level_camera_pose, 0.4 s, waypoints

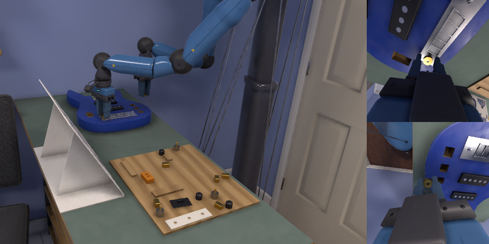R -143 542 1569, 0 100 0, -66 0 -75, 24. L -295 581 1382, 0 100 0, 78 0 -63, 33. Base. Camera 652, 3 40 92, 100 -7 0
R464635642500600500434500425024 L426645596500600500578500437033 B500500500

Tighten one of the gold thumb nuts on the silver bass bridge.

R464635642500600500434500425009 L426645595500600500597500526033
